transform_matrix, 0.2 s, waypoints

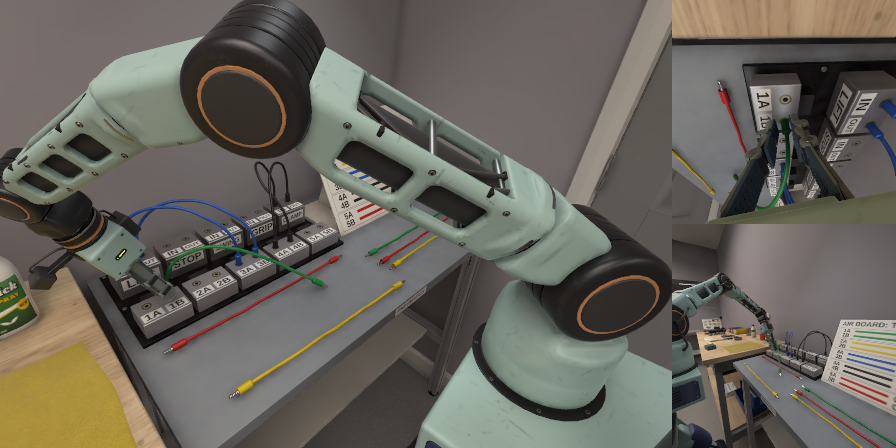R 586 204 68, 7 -44 -89, 99 16 0, 20. Base. Camera 42 395 518, 53 -67 -52, -77 -64 4
matrix: -0.141 0.987 0.070 0.586 0.883 0.158 -0.443 0.204 -0.448 0.000 -0.894 0.068; gripper: 0.020
base: 0.000 0.000 0.000

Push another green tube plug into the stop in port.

matrix: -0.146 0.987 0.072 0.586 0.882 0.162 -0.443 0.207 -0.448 -0.001 -0.894 0.072; gripper: 0.026
